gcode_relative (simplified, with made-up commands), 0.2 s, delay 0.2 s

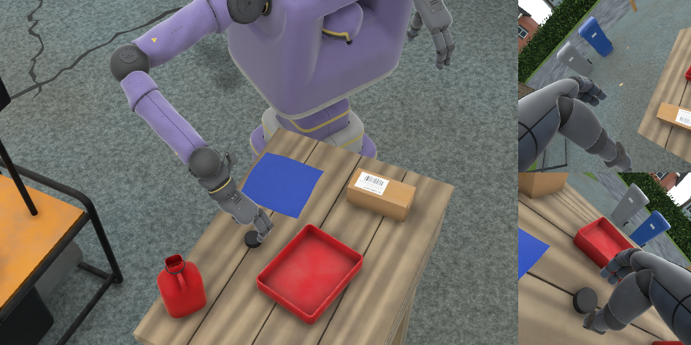R 449 -482 859, 1 0 -100, 94 34 1, 59, tips 17 3 106, 26 77 107, 7 77 107. L 482 -34 1191, 0 0 -100, -100 0 0, 83, tips 17 11 104, 26 -92 107, 7 -92 107. Camera 1289 -881 2112, -58 30 -75, 52 85 -6

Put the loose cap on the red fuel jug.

T1 G91 G1 X0.1 Y-0.4 Z-11.4 A0.0 B0.0 C0.0 S59.2
